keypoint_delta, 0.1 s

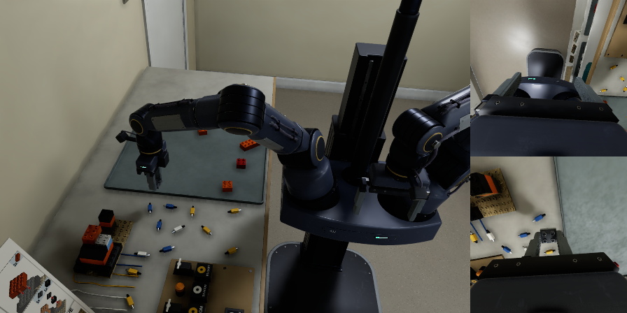R -207 807 845, 1 100 1, 22 -1 97, 31. L 359 643 597, 0 100 0, -99 0 12, 110. Base. Camera 906, 2 64 77, 100 -4 0

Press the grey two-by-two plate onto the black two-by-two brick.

R462496469507500530490501470 L500500500500499500500500500 B500500500
